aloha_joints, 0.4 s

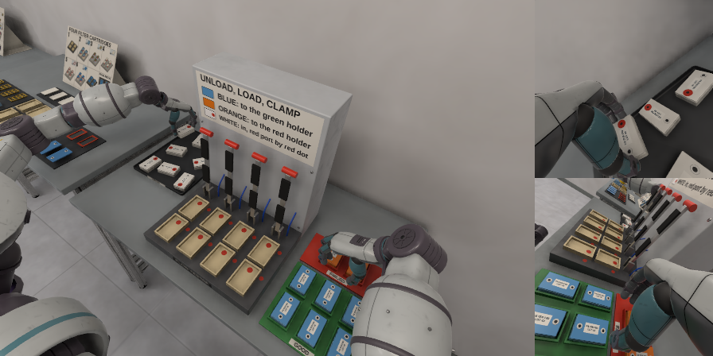R joints -9 101 53 86 131 -83 -70, 655 -558 95, 0 0 -100, 27 96 0, 63, tips 21 16 153, 30 99 155, 5 100 155. L joints 121 49 -74 82 68 -67 27, 945 317 31, 0 0 -100, -99 12 0, 75, tips 21 -9 153, 30 -104 154, 6 -104 154. Torso joints 253. Base. Camera 224 -557 795, 62 35 -70, 54 -84 6
[2.113, 0.854, -1.283, 1.428, 1.188, -1.174, 0.465, 0.63, 0.021, -0.009, 0.153, 0.030, -0.104, 0.154, 0.006, -0.104, 0.154, -0.165, 1.756, 0.932, 1.507, 2.293, -1.448, -1.213, 0.53, 0.021, 0.016, 0.153, 0.030, 0.099, 0.155, 0.005, 0.100, 0.155, 0.253, 0.000, 0.000, 0.000]

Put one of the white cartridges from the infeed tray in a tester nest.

[2.115, 0.865, -1.280, 1.464, 1.183, -1.190, 0.488, 0.50, 0.023, -0.027, 0.152, 0.030, -0.093, 0.153, 0.006, -0.098, 0.153, -0.165, 1.755, 0.932, 1.508, 2.293, -1.449, -1.213, 0.53, 0.021, 0.016, 0.153, 0.030, 0.099, 0.155, 0.005, 0.100, 0.155, 0.254, 0.000, 0.000, 0.000]
